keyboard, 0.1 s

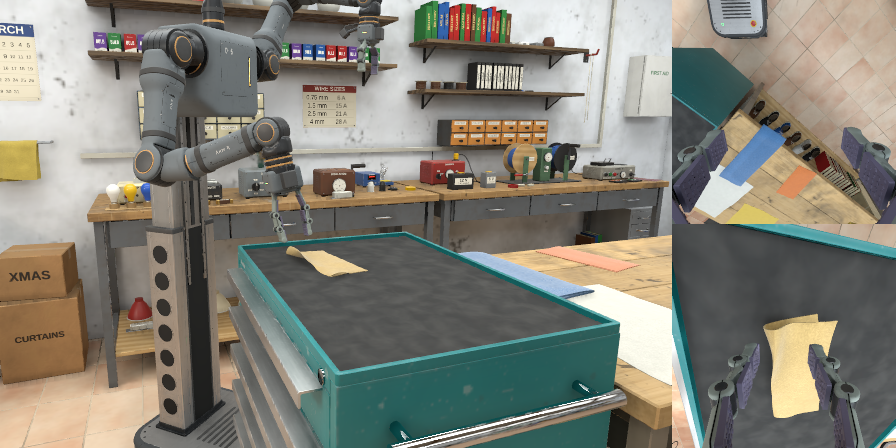R -94 249 1132, 21 98 -6, 86 -16 48, 50. L 104 -148 1710, 0 100 0, 41 0 91, 106. Camera 1268, 0 20 98, 100 0 0

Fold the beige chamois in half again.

R> f7 k1 j2
